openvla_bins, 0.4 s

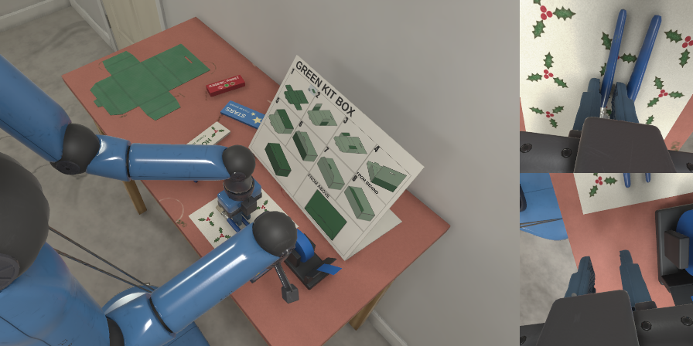R 0 204 871, -11 46 88, 78 -51 36, 31. L -47 110 1036, 0 58 81, -78 51 -37, 17. Camera 919, 0 -59 -81

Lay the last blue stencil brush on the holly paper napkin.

128 128 128 128 128 128 85 127 121 120 128 128 128 45
